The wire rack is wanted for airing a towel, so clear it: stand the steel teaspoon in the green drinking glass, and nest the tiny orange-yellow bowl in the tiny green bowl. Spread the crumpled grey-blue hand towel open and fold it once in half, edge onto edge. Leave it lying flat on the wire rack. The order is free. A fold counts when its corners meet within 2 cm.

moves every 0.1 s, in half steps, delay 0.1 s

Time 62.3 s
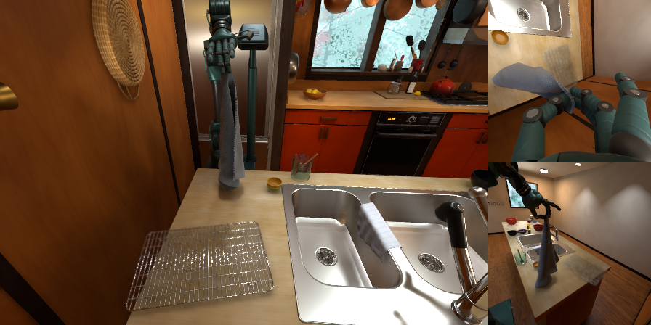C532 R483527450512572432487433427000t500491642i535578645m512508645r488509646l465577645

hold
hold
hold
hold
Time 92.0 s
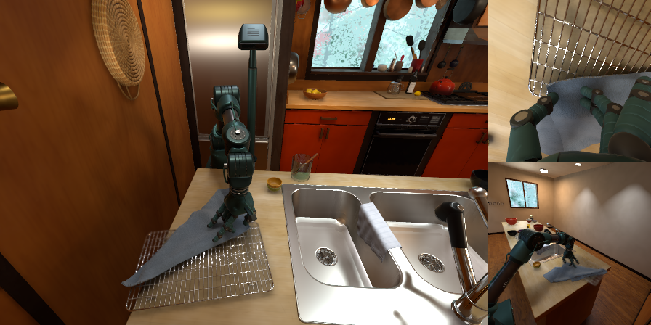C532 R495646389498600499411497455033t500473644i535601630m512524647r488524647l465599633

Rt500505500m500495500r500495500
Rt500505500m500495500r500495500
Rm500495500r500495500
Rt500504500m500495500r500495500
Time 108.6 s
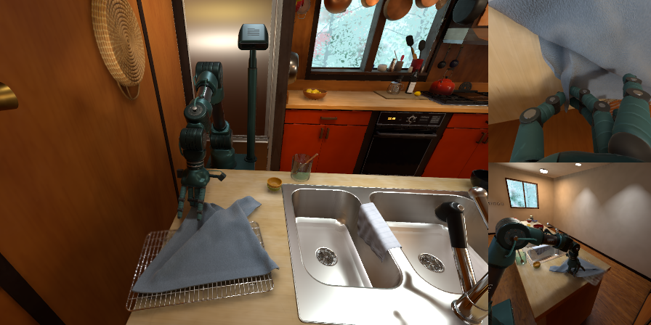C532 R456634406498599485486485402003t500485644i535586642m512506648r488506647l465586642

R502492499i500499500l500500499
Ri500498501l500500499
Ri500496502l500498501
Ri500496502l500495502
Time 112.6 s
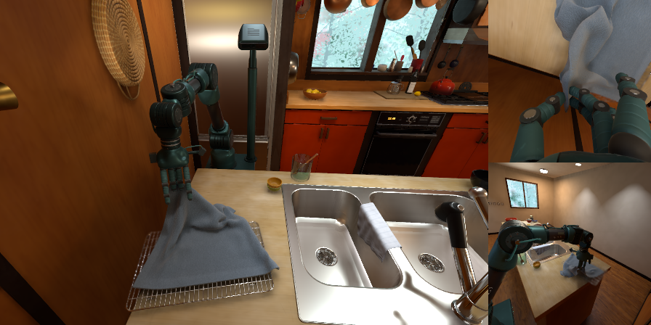C532 R438617405500600493534494406003t500485645i535579645m512506648r488505647l465577645

R450562534511498499500
R450562529508500498500
R451558522504500500500
R450560516
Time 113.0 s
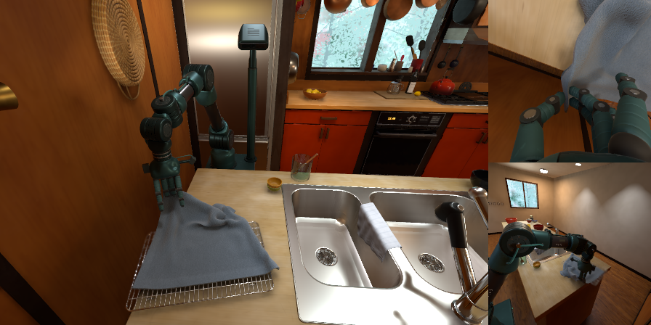C532 R428630411500600499534499406003t500485645i535579645m512505647r488505647l465577645

R453558512503500501500
R454556511
R460550509500500500500
R464542509
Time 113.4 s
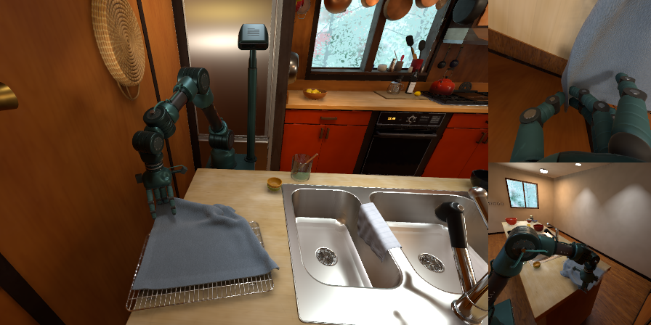C532 R418642413500600500534500406003t500485645i535579645m512505647r488505647l465577645

R476528505
R484518504
R492510502
hold
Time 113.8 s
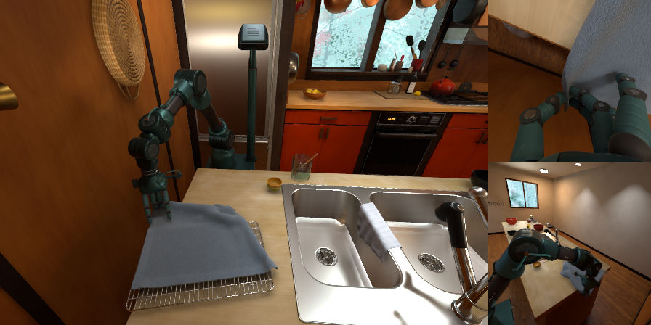C532 R414646414500600500534500406003t500485645i535579645m512505647r488505647l465577645

hold
hold
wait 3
R501504502
R500510504
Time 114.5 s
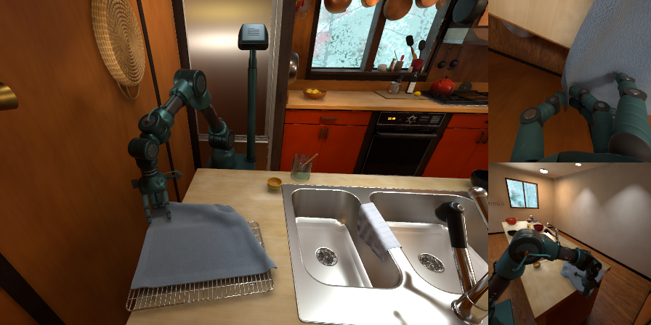C532 R414646414500600500534500406003t500485645i535579645m512505647r488505647l465577645

R500512504
R499512503
hold
hold
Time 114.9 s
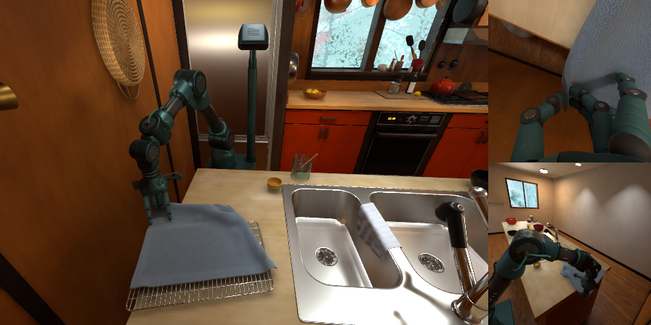C532 R414649415500600500534500406003t500485645i535579645m512505647r488505647l465577645

hold
Rt500512495i500502499m500490495r500491496l500503499
Rt500505497i500511494m500499497r500500498l500512493
Rt500497499i500514492m500510499r500510500l500519488
Rt500494500i500518487m500513499r500513500l500517489
Rt500493500i500515488m500512500r500513500l500515489
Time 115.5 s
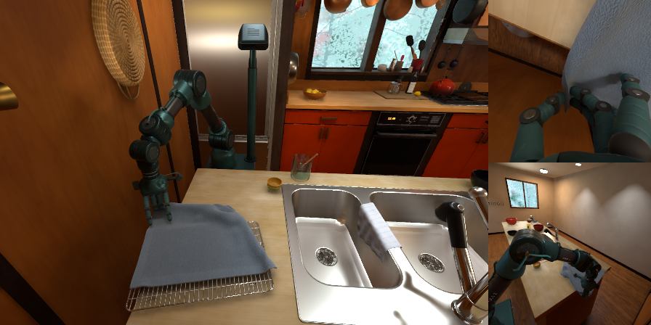C532 R414649415500600500534500406009t500484644i535590639m512511646r488511646l465591638

Rm500507500r500507500l500508494
Rt500497500i500505496l500505496
Rt500499500
R498494501t500496500m500503500r500503500
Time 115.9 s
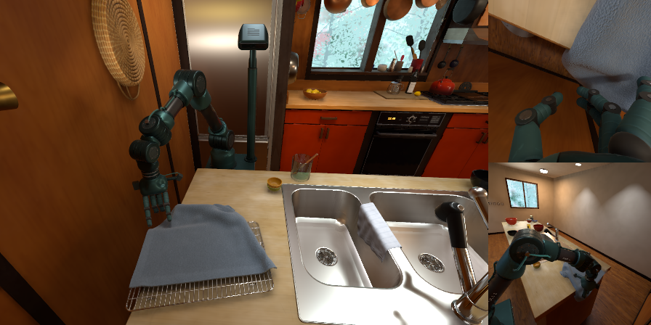C532 R414648415500600500534500406023t500479644i535602629m512520646r488520646l465602630

R499482503t500493500i500501500m500507500r500507500
R499466503t500490500m500510500r500510500
R500452504
R500450504t500494500
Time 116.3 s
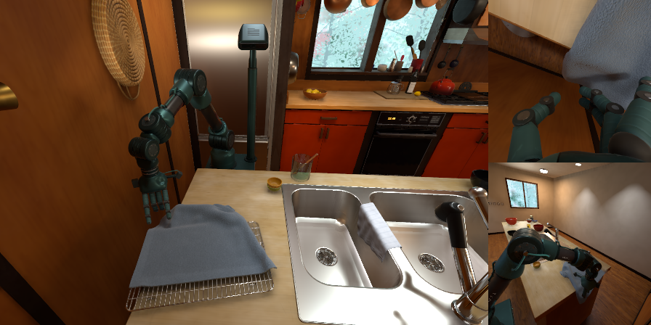C532 R414644415500600500534500406036t500472644i535603629m512527646r488527646l465602629

R500458504
R499474503
hold
R500498500
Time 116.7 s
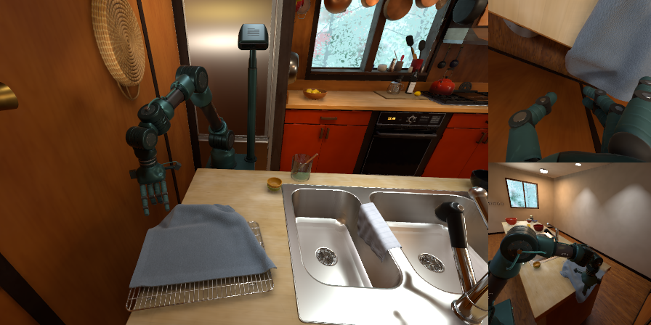C532 R414636416500600500534500406044t500468644i535603629m512530646r488530646l465602629

hold
hold
hold
hold
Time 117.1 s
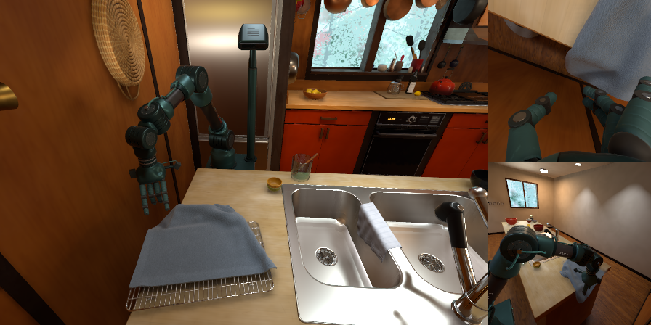C532 R414636416500600500534500406044t500468644i535603629m512530646r488530646l465602629

hold
R509492500499506503500t500502500m500498500r500498500
R520482499499512503500t500501500m500499500r500499500
R538472499498522505500t500505499i500499501m500497499r500497499l500498502
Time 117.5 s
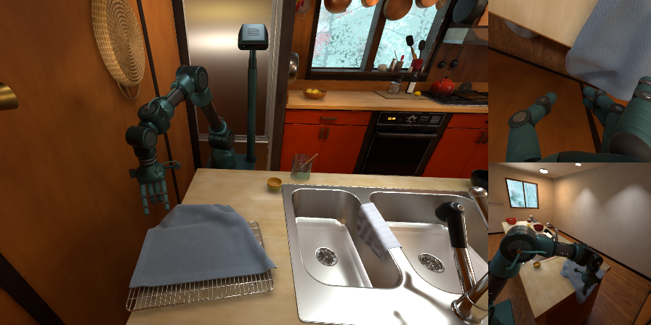C532 R415635416499600499531500405043t500469644i535603629m512529646r488529646l465602629

R555468498495532509500t500501500i500499500m500499500r500499500l500501500
R574468497493542512500
R589472496490552516500t500505499i500499501m500497500r500497500l500499501
R598482496487556515500t500501500i500501499m500500501r500499500l500500499
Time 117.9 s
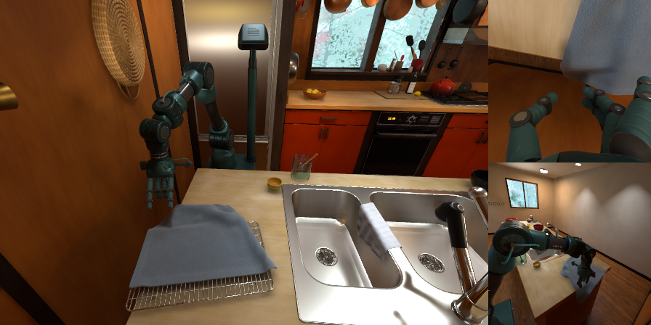C532 R427629415492600497507497400040t500470644i535601630m512528646r488528646l465602630

R606492497484558517500t500501500m500499500
R606500497479558517500t500506499i500497502m500496499r500496499l500499500
R606502497477556516500t500501500i500501499m500499500r500500501l500503498
R607502496471556514500t500504499i500499501m500496499r500497499l500503498
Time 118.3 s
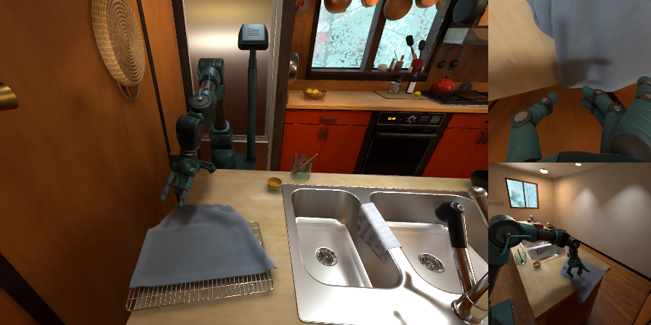C532 R449627414477597490466483407034t500473644i535601630m512525646r488525646l465598633

R605504495469554513500t500498501i500502499m500501501r500501501l500504496
R604514498466550512500l500503497
R595526498467544510500
R580536499470536506500
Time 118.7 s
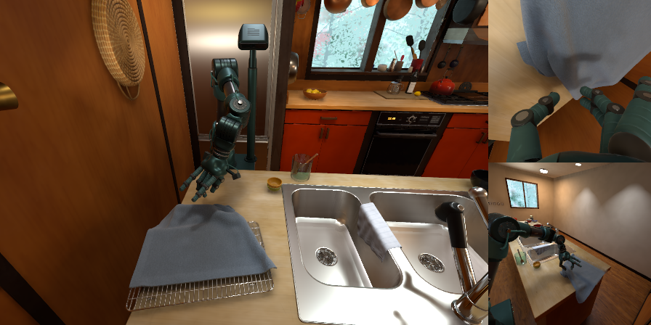C532 R470629414463591480438460433035t500473644i535603629m512526647r488526647l465601630

R564538498473528504500
R544534498481520503500
R526524498489512501500
R513514500496506500500
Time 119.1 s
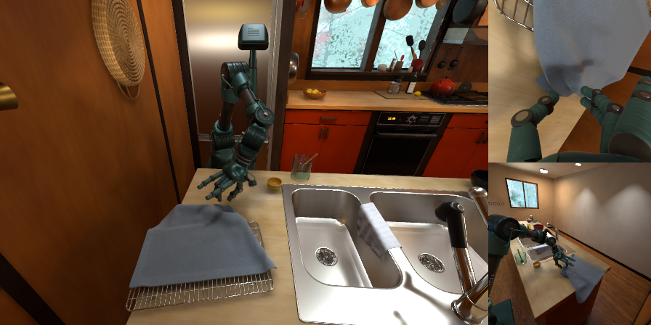C532 R482636413456585472428448453036t500472644i535603629m512526647r488526647l465602630

R504506500498502501500
hold
hold
R500508500
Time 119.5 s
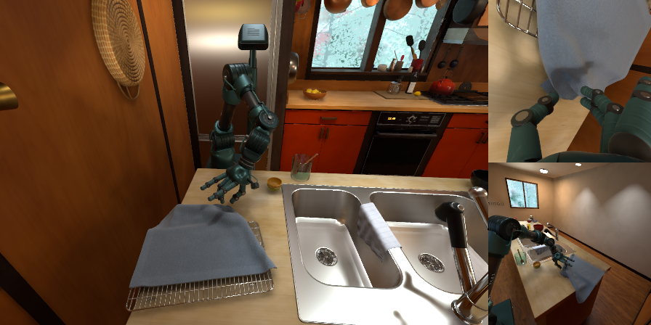C532 R483637413455585472428447455036t500472644i535603629m512526647r488526647l465602630

R500518500
R500530500
R501538502
R501536502
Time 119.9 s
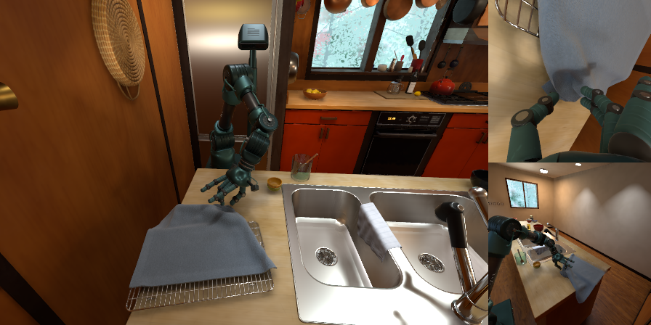C532 R483642413455585472428447455036t500472644i535603629m512526647r488526647l465602630

R501528502
R500518500
R502510499
R500504500
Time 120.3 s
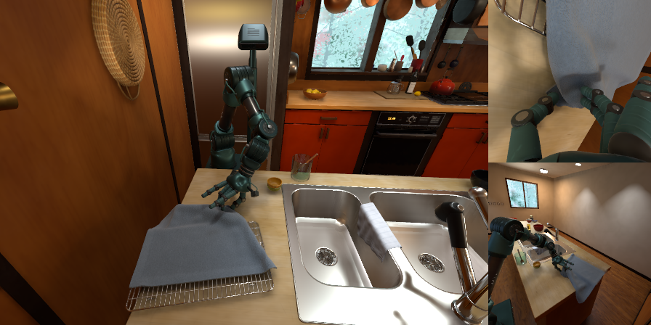C532 R483647413455585472428447455036t500472644i535603629m512526647r488526647l465602630

R500502500
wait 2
R501502502t500498500
R504502507
R512502519
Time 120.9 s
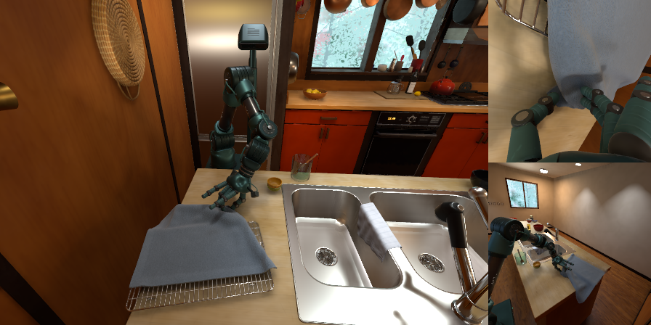C532 R484647414455585472428447455035t500473644i535603629m512526647r488526647l465602630

R519500529
R524500535t500497501
R525500537t500496501
R525502537
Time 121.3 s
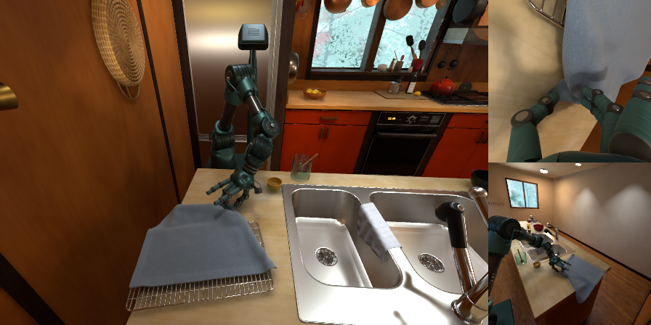C532 R488647420455585472428447455035t500473644i535603629m512526647r488526647l465602630

R522502536
R515500526502500499500
R509496513504498496500t500496501
R504490503510492488500t500496501
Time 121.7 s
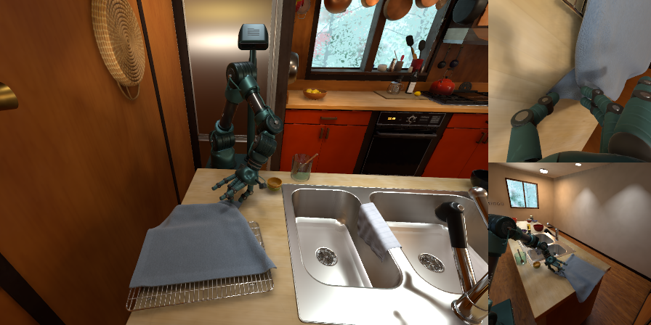C532 R491647426456586473428448454036t500472644i535603629m512526647r488526647l465602630

R498482496514486479500
R495474494517484476500t500499500
R494472492519482475500t500501500
R496474493517484476500
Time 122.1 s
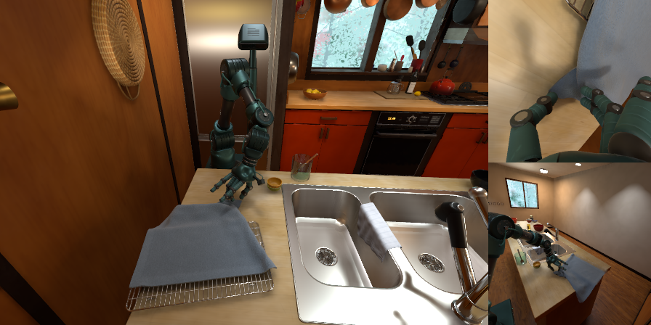C532 R491642425473594479427466441038t500470645i535603629m512526647r488526647l465602629

R497482495513488482500
R498488496506494490500
hold
hold
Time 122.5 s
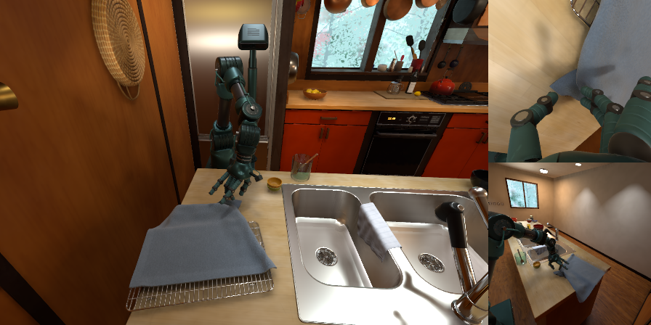C532 R491640424482597483428475435037t500471645i535603629m512526647r488526647l465602629

hold
R502510504503504496500t500502500m500499500r500499500
R505518506507508492500t500505499i500499501m500496499r500496499l500499501
R508530507512512488500t500502500i500500499m500498500r500498500l500501500
R509536509511516486500t500503499m500498499r500498499
